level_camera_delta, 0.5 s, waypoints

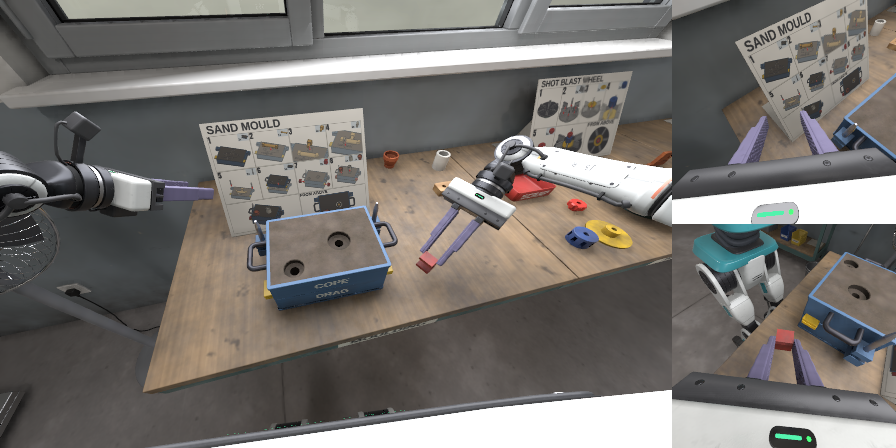R 222 426 286, -56 69 -47, -65 0 76, 32. L -315 323 386, 25 64 72, 94 0 -33, 60. Base. Head -6 48. Camera 513, 0 75 66, 100 0 0

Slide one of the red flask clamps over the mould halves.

R467506505499550500491 L500500500 B500500500
